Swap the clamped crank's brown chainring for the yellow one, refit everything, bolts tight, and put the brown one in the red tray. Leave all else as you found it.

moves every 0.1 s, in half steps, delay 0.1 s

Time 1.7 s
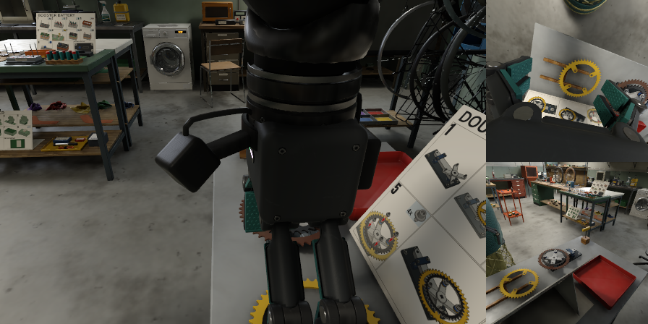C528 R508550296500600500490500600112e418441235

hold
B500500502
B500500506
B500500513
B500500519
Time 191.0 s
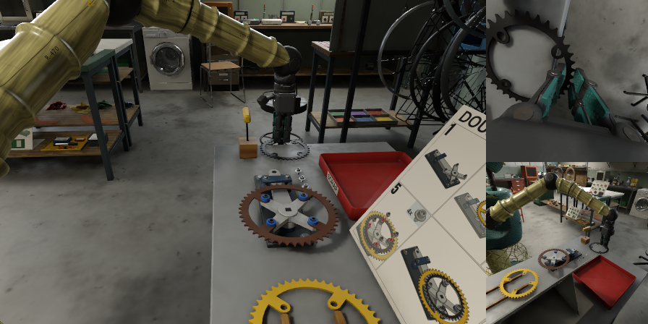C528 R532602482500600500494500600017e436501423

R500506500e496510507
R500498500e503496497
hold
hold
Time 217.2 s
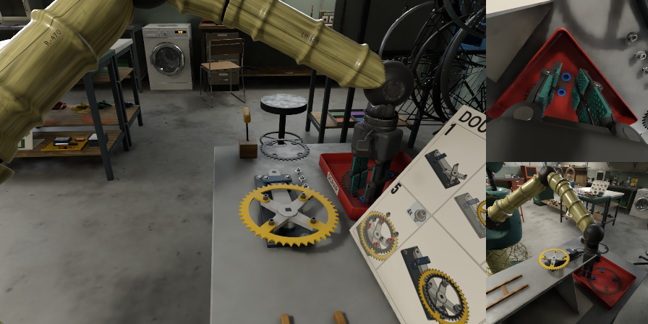C528 R569596397501600500445501584030e457492406

R501518501
R500516500501500501495
hold
hold
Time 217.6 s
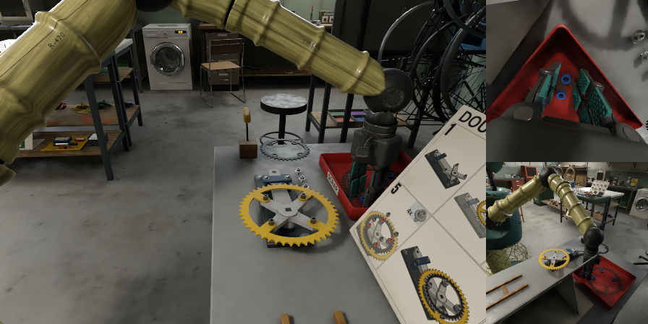C528 R569599397500600501445500584028e459493406

R500500500500500500485
hold
hold
hold
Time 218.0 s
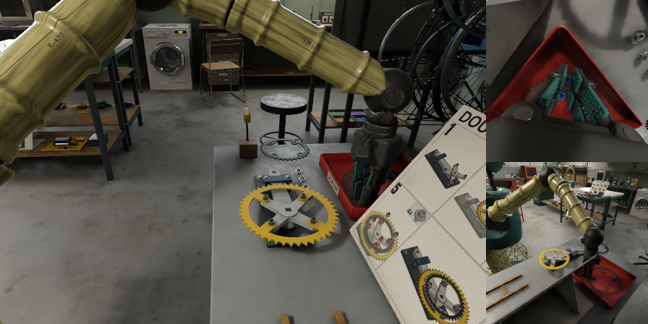C528 R569599397500600501445500584013e459493406

hold
hold
R500474500e492494503
R496444499
R479418493
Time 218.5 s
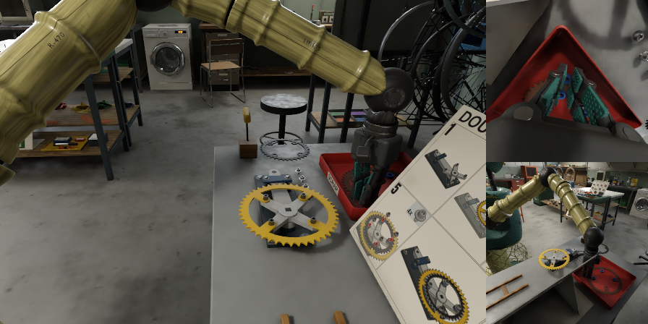C528 R569595397500600501445500584013e457491406

R456410479e446448492
R423438461e426446498
R398476444e418446498
R395496425e425450491
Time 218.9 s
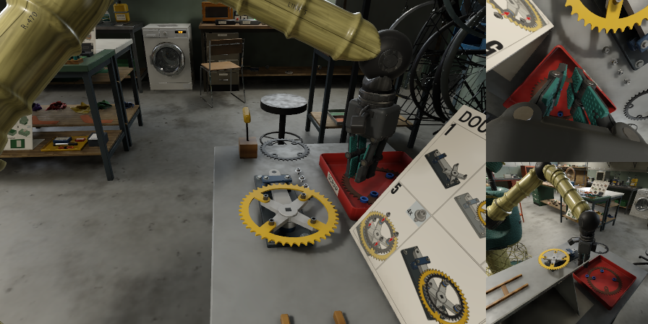C528 R557581391501600501445500584013e442479404

R403500410e439452482
R416502403e456456476
R431504404e471462472
R454514430e489478480
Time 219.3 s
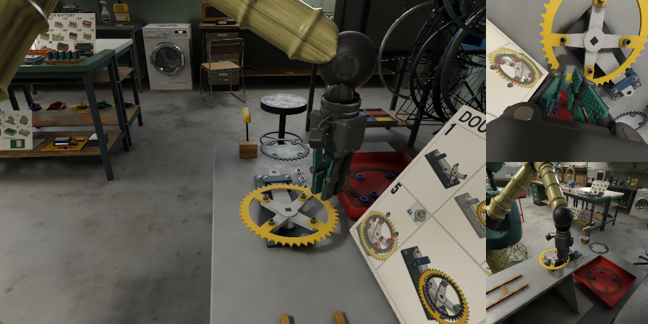C528 R537581371501600501445500584013e432469399

R474524461
R489518483
R496506496
hold
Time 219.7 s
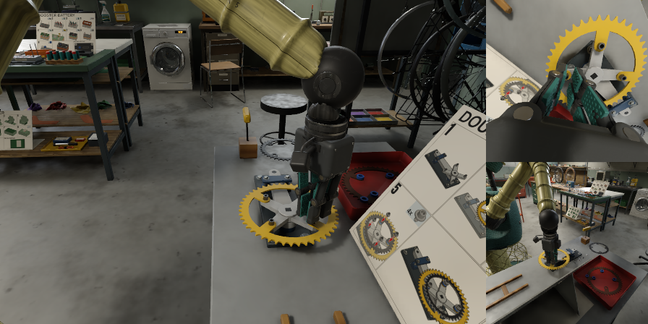C528 R532584364500600501445499584013e432468397

hold
hold
R503504500
R503508500
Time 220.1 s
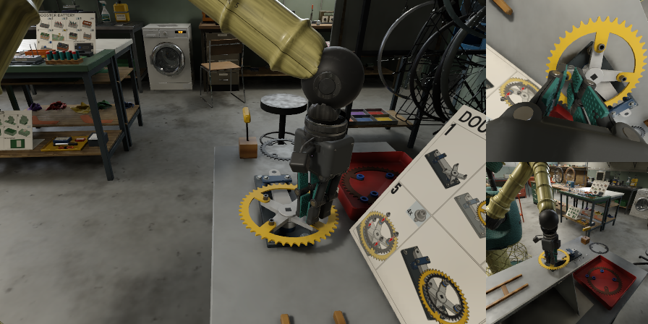C528 R532584364500600501445500584013e432468398

R501510501
R500510503
R499508501
R497508500
